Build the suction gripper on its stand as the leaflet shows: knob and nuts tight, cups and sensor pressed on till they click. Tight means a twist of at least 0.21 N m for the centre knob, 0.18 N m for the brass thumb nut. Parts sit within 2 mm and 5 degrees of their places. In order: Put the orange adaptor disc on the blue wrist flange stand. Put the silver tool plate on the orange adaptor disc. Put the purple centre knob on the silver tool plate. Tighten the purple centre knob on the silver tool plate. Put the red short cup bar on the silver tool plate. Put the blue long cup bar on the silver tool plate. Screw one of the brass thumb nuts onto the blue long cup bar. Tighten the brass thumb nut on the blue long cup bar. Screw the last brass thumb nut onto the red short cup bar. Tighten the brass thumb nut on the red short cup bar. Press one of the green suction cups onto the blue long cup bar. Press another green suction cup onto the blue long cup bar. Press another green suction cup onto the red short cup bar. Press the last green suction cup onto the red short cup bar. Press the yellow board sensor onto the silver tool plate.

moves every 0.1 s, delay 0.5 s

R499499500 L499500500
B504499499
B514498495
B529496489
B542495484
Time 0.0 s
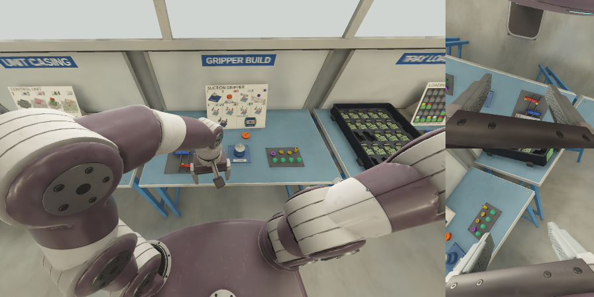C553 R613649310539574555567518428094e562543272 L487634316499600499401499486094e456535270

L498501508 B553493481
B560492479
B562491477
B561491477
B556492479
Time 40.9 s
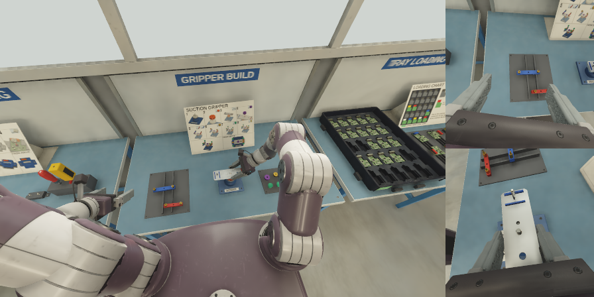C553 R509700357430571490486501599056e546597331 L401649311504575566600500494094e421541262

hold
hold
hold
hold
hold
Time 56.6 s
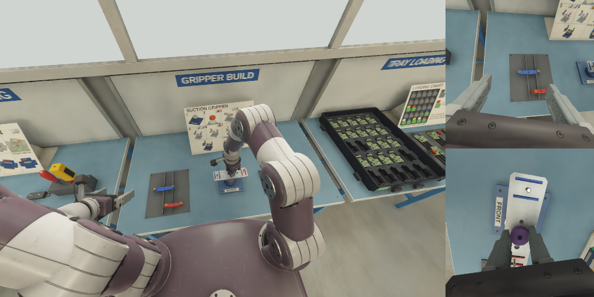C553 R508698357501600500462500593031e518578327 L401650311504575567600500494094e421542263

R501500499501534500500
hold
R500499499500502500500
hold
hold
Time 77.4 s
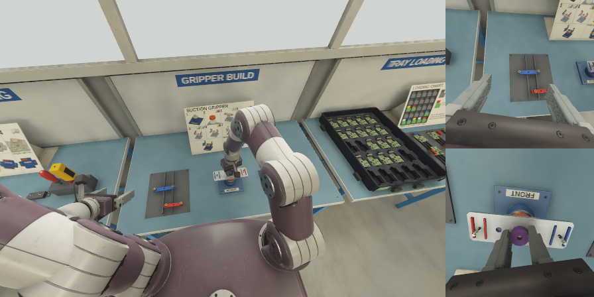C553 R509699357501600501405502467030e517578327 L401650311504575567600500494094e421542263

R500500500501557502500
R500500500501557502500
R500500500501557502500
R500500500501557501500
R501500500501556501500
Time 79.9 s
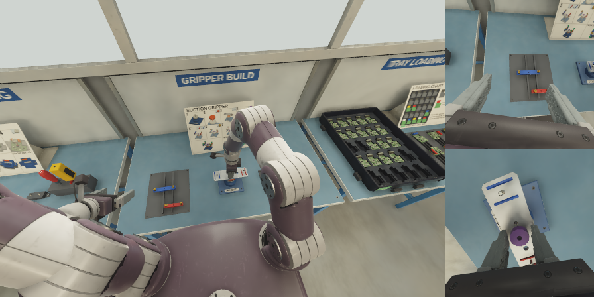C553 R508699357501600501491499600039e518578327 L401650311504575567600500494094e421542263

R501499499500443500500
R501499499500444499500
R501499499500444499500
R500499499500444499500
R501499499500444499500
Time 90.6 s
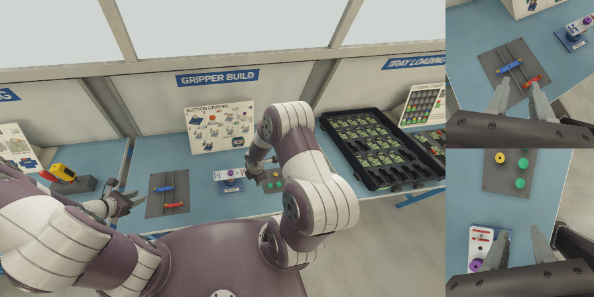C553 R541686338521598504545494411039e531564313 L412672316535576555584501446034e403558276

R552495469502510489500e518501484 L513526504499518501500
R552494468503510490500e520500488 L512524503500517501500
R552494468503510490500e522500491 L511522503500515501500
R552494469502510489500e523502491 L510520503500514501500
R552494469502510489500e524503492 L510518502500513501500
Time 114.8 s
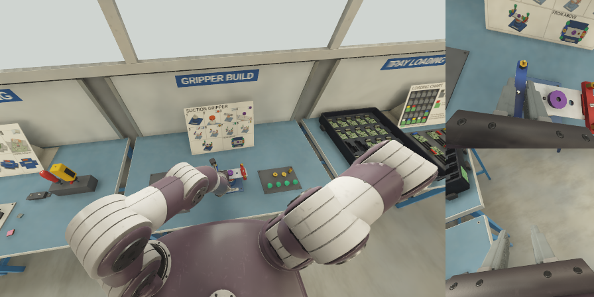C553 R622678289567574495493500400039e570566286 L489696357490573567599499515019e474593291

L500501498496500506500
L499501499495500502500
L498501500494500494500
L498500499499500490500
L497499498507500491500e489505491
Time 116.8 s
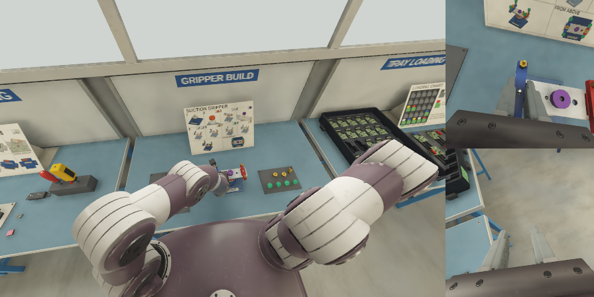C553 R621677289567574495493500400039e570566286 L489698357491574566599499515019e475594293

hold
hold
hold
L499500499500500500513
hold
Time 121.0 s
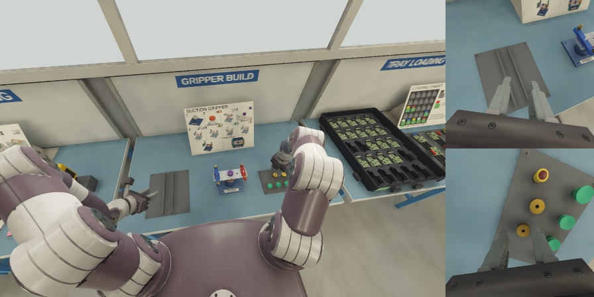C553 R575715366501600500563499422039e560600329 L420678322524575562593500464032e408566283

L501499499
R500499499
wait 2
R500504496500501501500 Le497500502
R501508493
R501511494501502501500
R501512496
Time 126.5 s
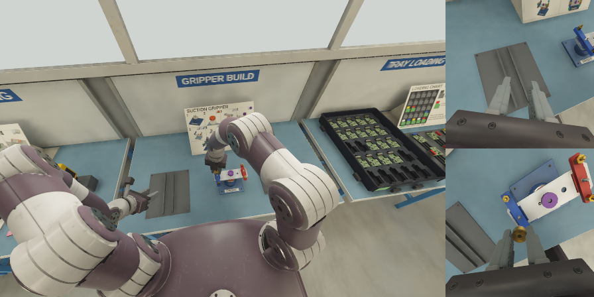C553 R490686352499600500598501478024e512574313 L420678322524575562593500464032e409565283

hold
hold
hold
R502499499
hold
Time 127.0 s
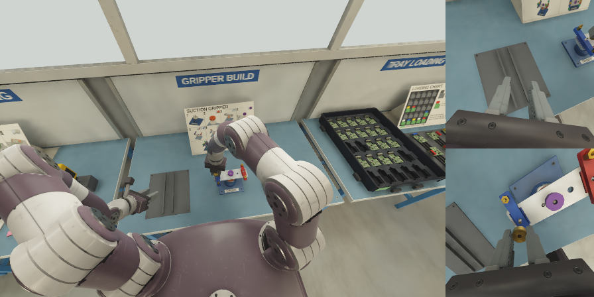C553 R490691352499600500598501478024e511577315 L420678322524575562593500464032e409565283

R502499499
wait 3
R501500500
R502501502
R502501503
R502501503
R502501503
R503501503
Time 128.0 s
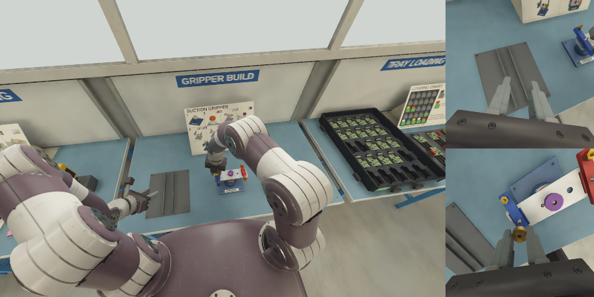C553 R490691352499600500598501478024e511577315 L420678322524575562593500464032e409565283

R502502502
R501503501
R501504500
R501504499
R501505499
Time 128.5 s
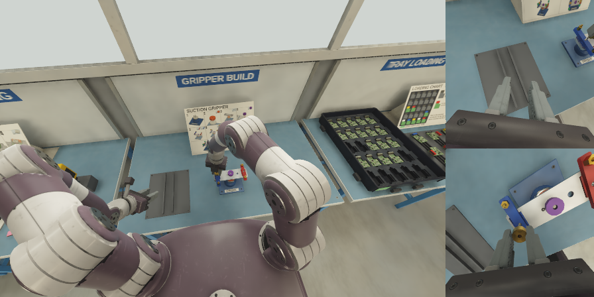C553 R491692354499600500598501478024e511578316 L420678322524575562593500464032e409565283

R501505499
R501504499
R501504499
R501505499
R501499499
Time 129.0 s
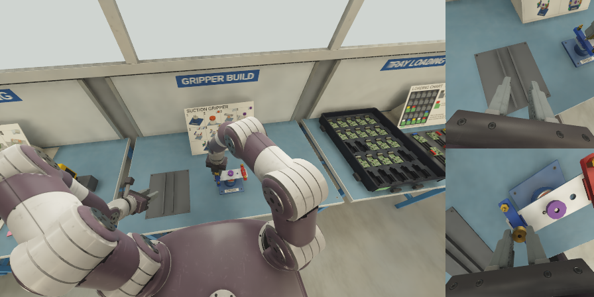C553 R491694354499600500598501478024e511580317 L420678322524575562593500464032e409565283

hold
hold
hold
hold
hold
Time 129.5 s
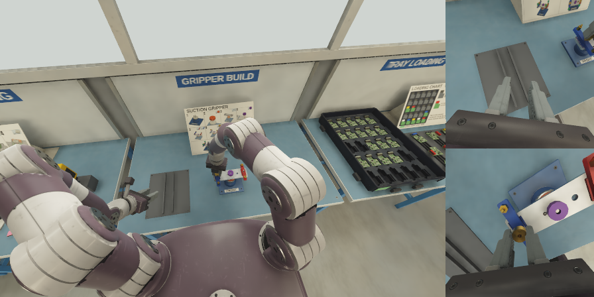C553 R491696355499600500598501478023e510582318 L420678322524575562593500464032e409565284

R501499499500522500500
R501499499499545501500
R501499499499555501500
R501499499499556501500
R501499499499556500500
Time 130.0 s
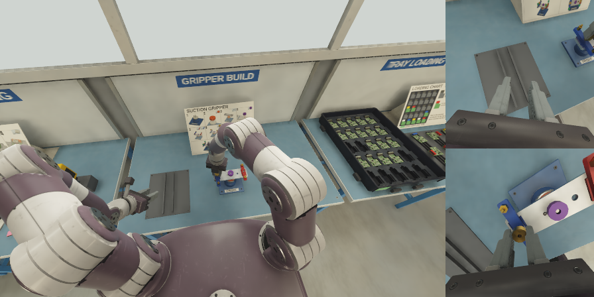C553 R491696355499600500598501478023e511581318 L420678322524575562593500464032e409565283

R501499499498556500500
R501499499498556501500
R501499499498556501500
R501499498498556500500
R501499498498556500500
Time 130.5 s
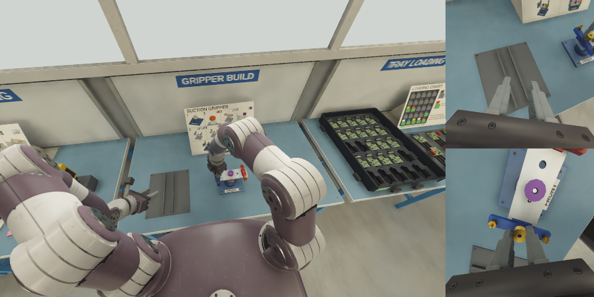C553 R491696355499600501551501414023e511581318 L420678322524575562593500464032e409565283

R501499498498556501500
R501499498499556501500
R501499498499557501500e502501499
R501499498498557501500
R501499498498556501500
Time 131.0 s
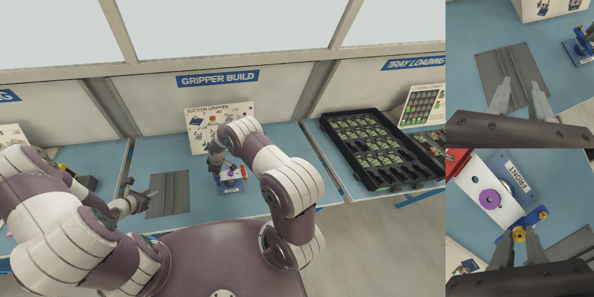C553 R491696355499600500455500411023e510581318 L420678322524575562593500464032e409565283

R501500498499556501500
R501500498499556501500
R501500498499556501500
R500500498499556501500
R500500498498557501500
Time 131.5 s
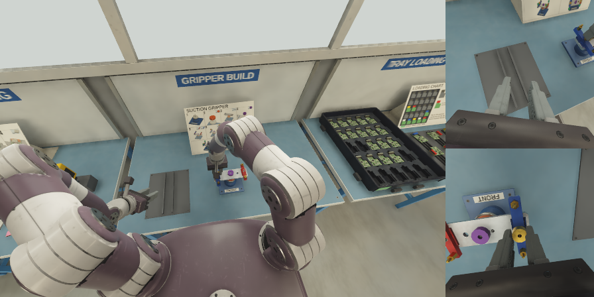C553 R491695355499600500400499492023e510580318 L420677322524575562593500464032e409564283

R500500498498556501500
R500500498499556501500
R500500498499557500500
R500500498498557500500
R500500498498556501500
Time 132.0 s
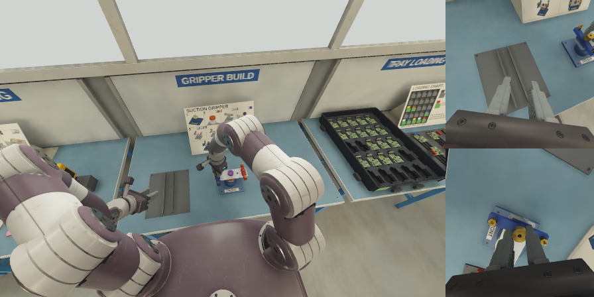C553 R491695355499600500440499580023e510580319 L420677322524575562593500464032e409565283

R500500499499552501500
R500500499499534500500
Re502503496
hold
R500499499500500501500
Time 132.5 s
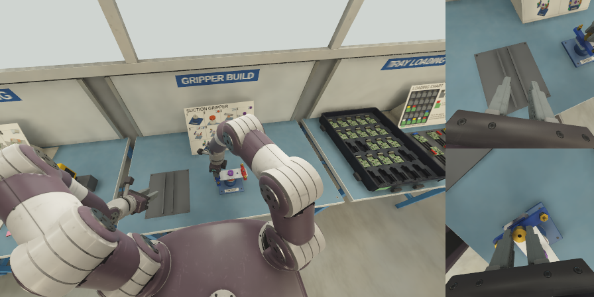C553 R491695355499600500537500593023e510580319 L420677322524575562593500464032e409565283

hold
hold
R500500499501499500510
R500500499501494500508
R501499499501476500500
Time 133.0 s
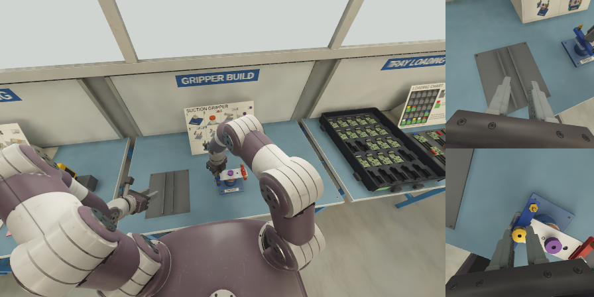C553 R491695355499600500571501571023e510580319 L420677322524575562593500464032e409565283

R501499499500456500500
R501499499500446500500
R501499499501444500500
R501499499501444500500
R501499499501444500500
R501499499501444500500
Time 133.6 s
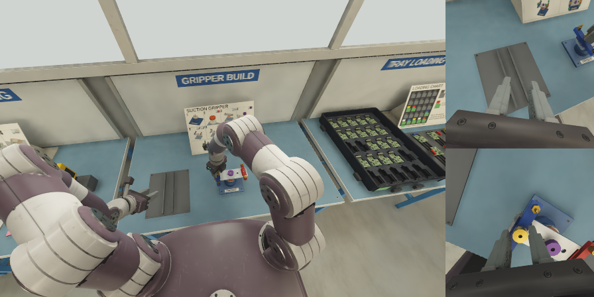C553 R491695355500600501560500580031e510580319 L420677322524575562593500464032e409565283

R501500499501443500500
R501500499501444500500
R501499500501444500500
R502499499501444499500
R501499499501444499500
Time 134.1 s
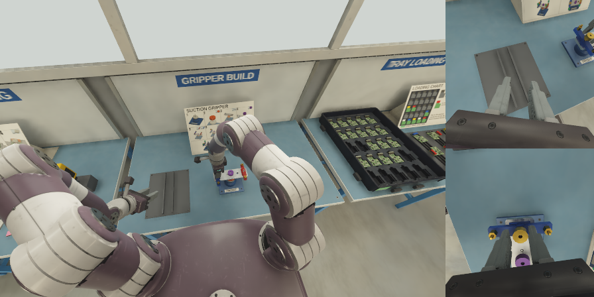C553 R491695354499600500465499594031e510580319 L420677322524575562593500464032e409565283

R501499499501444500500
R501499499501444500500
R501499499501444499500
R501499499501443499500
R501499500501443500500
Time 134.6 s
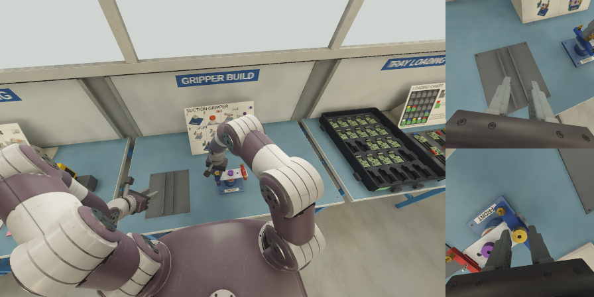C553 R491695355499600500402499520031e510580319 L420677322524575562593500464032e409565283

R501500499501444500500
R501500499501444500500
R501499499501444499500
R501499500502444500500
R501499499502444500500
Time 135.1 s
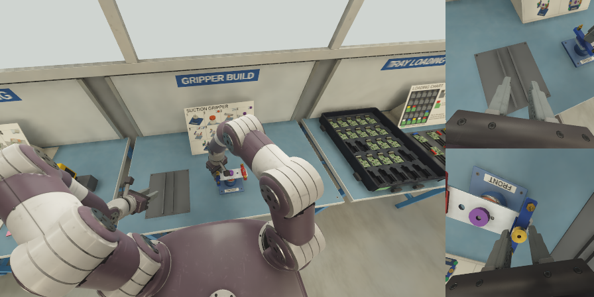C553 R491695354499600500432500427031e510580319 L420677322524575562593500464032e409565283

R502499499501444500500
R501499499501444499500
R501500499501444500500
R501500499501444500500
R501499499501444500500
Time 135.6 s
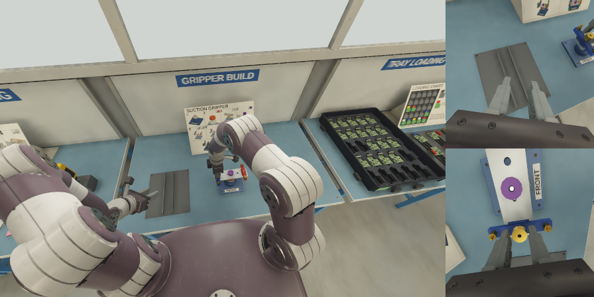C553 R491695355499600500526500404031e510580319 L420677322524575562593500464032e409565283

R501499499502448500500
R501499499501466500500
hold
R501499500500498500500
hold
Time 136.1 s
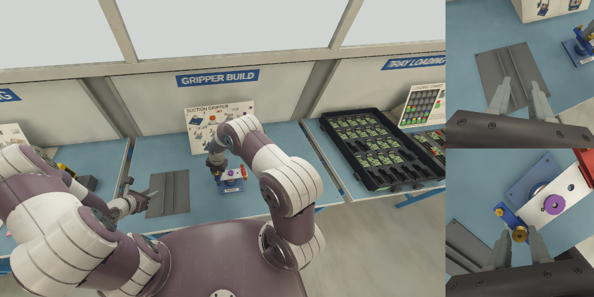C553 R491695354499600500596501472031e510580319 L420677322524575562593500464032e409565283

R501499499500500500469
R501499499500501500500
R501499499500502500500
R501499499500503500500
R501499499500507500500
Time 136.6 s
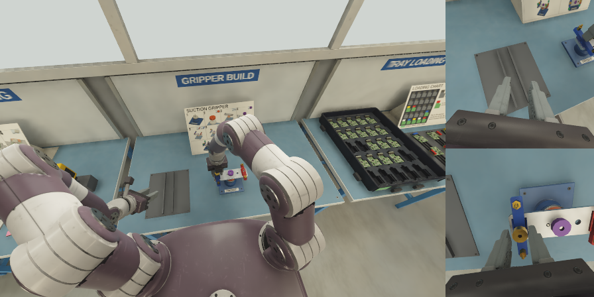C553 R491695355499600500598501522031e510580319 L420677322524575562593500464032e409565283

R501500499500525501500
R501500499500544500500
R501500499499554500500
R501500499499556500500
R501500499499557501500
R501500499499557501500
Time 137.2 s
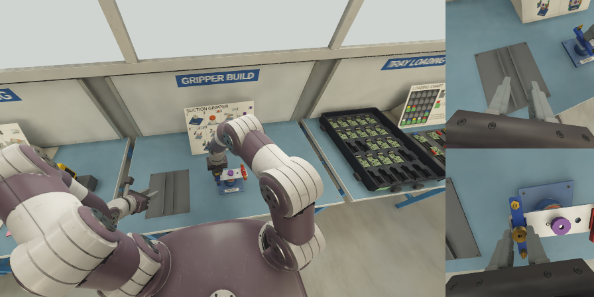C553 R491695355499600500599501516024e510580319 L420677322524575562593500464032e409565283

R501500499498556501500
R501500499499556501500
R501500499499557501500
R501500499498557501500
R501500498498557501500
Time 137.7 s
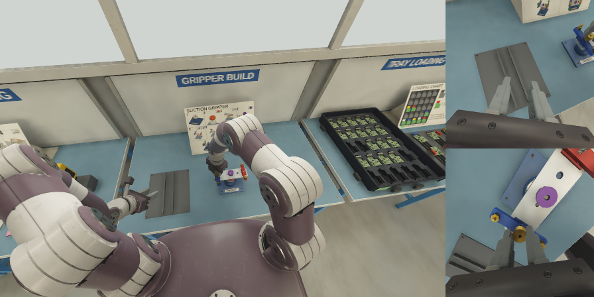C553 R491695355499600501573501432023e510580319 L420677322524575562593500464032e409565283

R501500498498556501500
R501500498499556501500
R501500498498557501500
R501500498498557501500
R501500498498557501500
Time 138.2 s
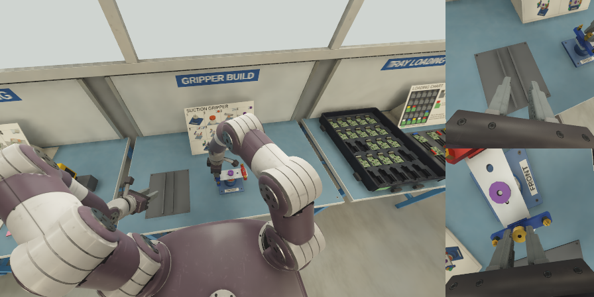C553 R491695355499600501480500402023e510579320 L420677322524575562593500464032e409565283

R501500498499556501500
R501500498499556501500
R501500498499557501500
R501500498499557502500
R500500498499556502500
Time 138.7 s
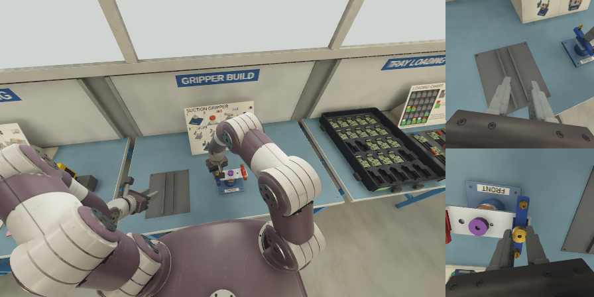C553 R491695355499600501406500466023e509579320 L420677322524575562593500464032e409565283

R500500498499557501500
R500500498499557501500
R500500498499557501500
R500500498498556501500
R500500498498556501500
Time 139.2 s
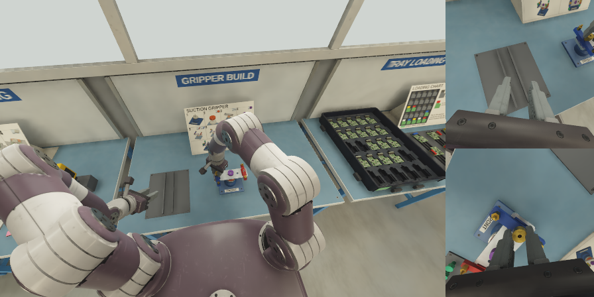C553 R491695355499600501422499562023e509579320 L420677322524575562593500464032e409565283

R500500498499556501500
R500500499499553501500
R500500499499534501500
R500500499499513501500
Re505507490
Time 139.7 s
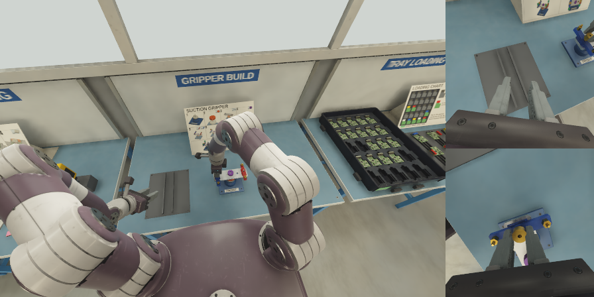C553 R491695355499600501512499599023e509579320 L420677322524575562593500464032e409565283

Re505507490
R500499499500500500500
hold
hold
R500499499500499501510
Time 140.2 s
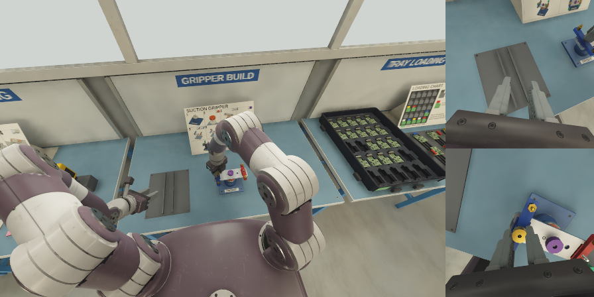C553 R491696355499600500574500567023e509579321 L420677322524575562593500464032e409565283

R500499499500494501508
R501500499501475500500
R501500499501455500500
R501499499501445500500
R501499499501443500500
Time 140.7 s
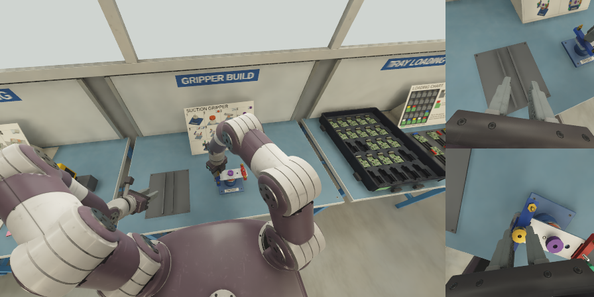C553 R491695355499600500574500567023e509580320 L420677322524575562593500464032e409565283

R501499499501443499500
R501499499501444499500
R501499499501443500500
R501499499501443500500
R501499500501443500500
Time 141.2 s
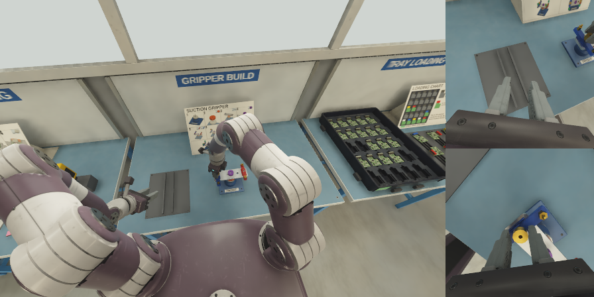C553 R491696355499600500529500596031e510580320 L420677322524575562593500464032e409565283

R501499500501443500500
R502500499501443500500
R502500499501443499500
R501499499501444499500
R500499499501443500500
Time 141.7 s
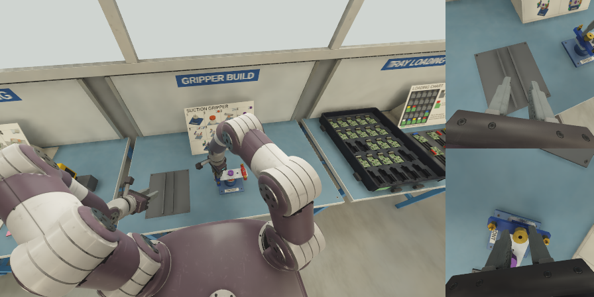C553 R491696354499600500433499574031e510580320 L420677322524575562593500464032e409565283

R501499499501443500500
R501499499501443500500
R501499499501443499500
R501499499501443499500
R501499499501444500500
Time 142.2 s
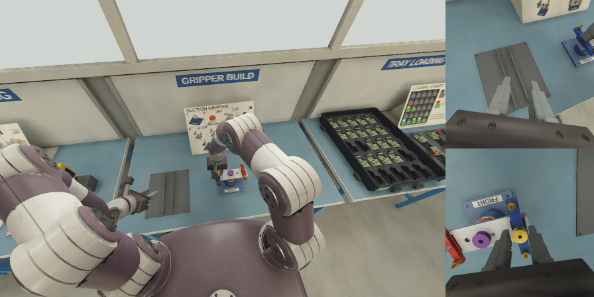C553 R491696355499600500402499481031e509580320 L420677322524575562593500464032e409565283

R501499499501444500500
R502500499502443500500
R501500499502443500500
R501499499501443500500
R501499500501443499500
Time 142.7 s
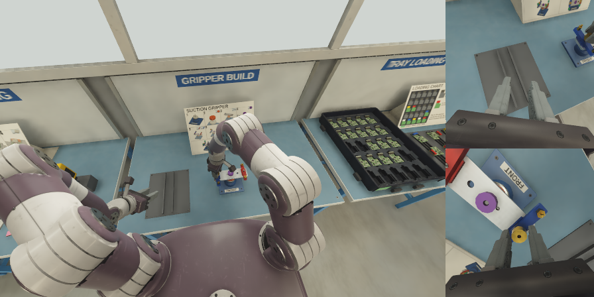C553 R491695355499600500466500406031e509580320 L420677322524575562593500464032e409565283

R501499500501444499500
R501499499501444500500
R501499499501443500500
R501499499501447500500
R501499499501466500500
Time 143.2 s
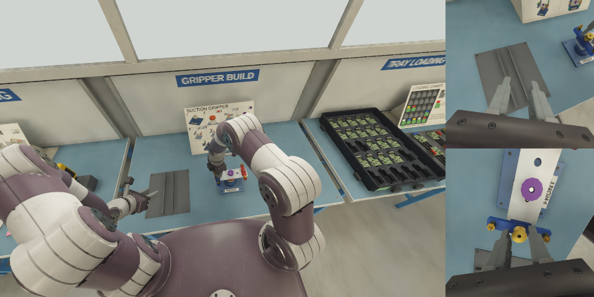C553 R491696354499600500563501422031e510580320 L420677322524575562593500464032e409565283

hold
hold
R501500499500500500500
R501500499500500500469 Le498500502
R501499499500501500500
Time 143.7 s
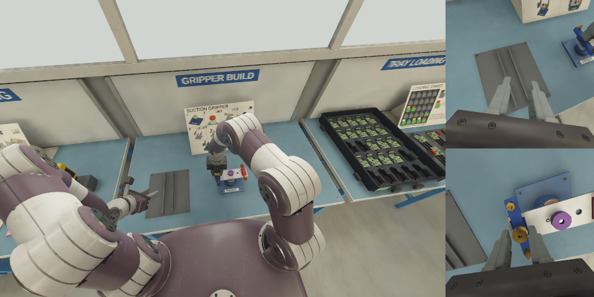C553 R491695355499600500599501511031e509580320 L420677322524575562593500464032e409565283

R501499499500502501500
R501499499500503501500
R501499499500507500500
R501499499500525500500
R501499499499544501500
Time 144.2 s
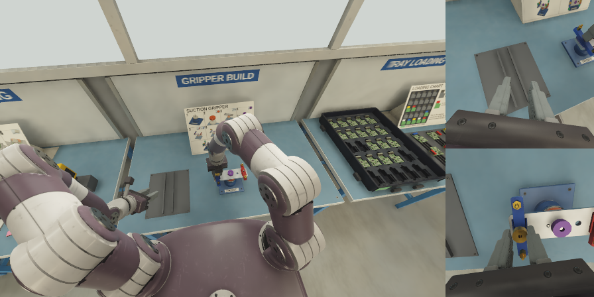C553 R491696355499600500597501523025e509580320 L420678322524575562593500464032e409565283

R501499499499554501500
R501499499499556501500
R501499499499557501500
R501499499499557501500
R501499499499557501500
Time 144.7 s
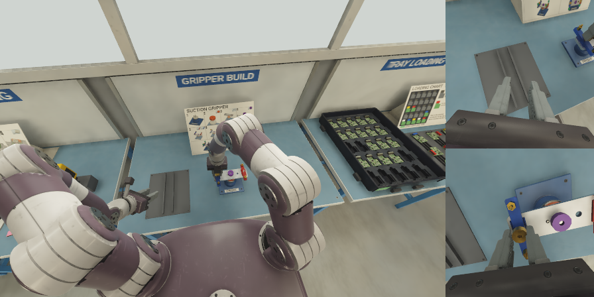C553 R491696355499600500600501497025e509580320 L420678322524575562593500464032e409565283

R501499499499557500500
R501499499498557500500
R501499499498556501500
R501499498499557501500
R501499498499557501500
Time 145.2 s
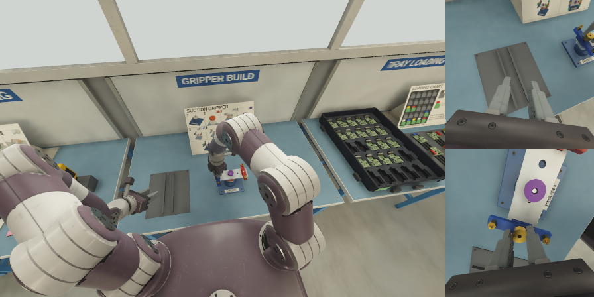C553 R491696355499600501551501414025e509580320 L420678322524575562593500464032e409565283

R501499498499557501500
R501499498498556501500
R501499498498556501500e501502500
R501499498498556501500
R501499498499557501500
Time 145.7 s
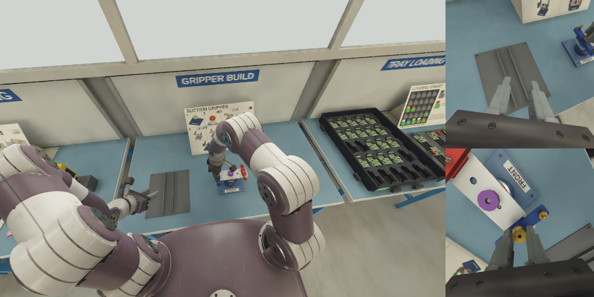C553 R491696355499600501452500412025e509580320 L420678322524575562593500464032e409565283

R501499498499557501500
R501499498499556501500
R501499498498556501500
R501499499499557501500
R501500499499557501500
